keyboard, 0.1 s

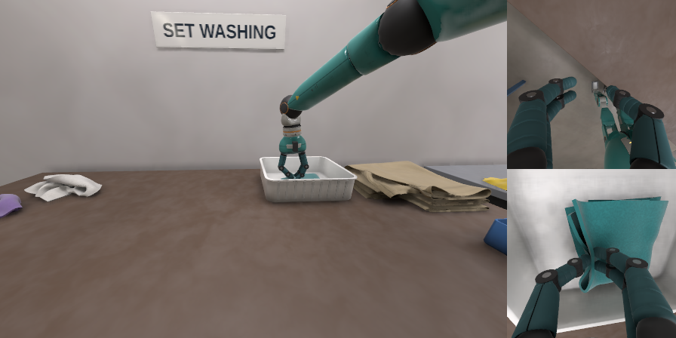R 143 232 562, 11 99 0, 99 -11 2, 1, tips 0 -9 144, 12 10 145, -12 10 145. L -528 44 5, 10 99 9, 73 -14 67, 44, tips 0 31 146, 12 -30 147, -12 -31 147. Base. Head -42 20. Camera 282, 0 34 94, 100 0 0

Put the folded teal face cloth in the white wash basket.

R> d3 r8 w1 j1 x1
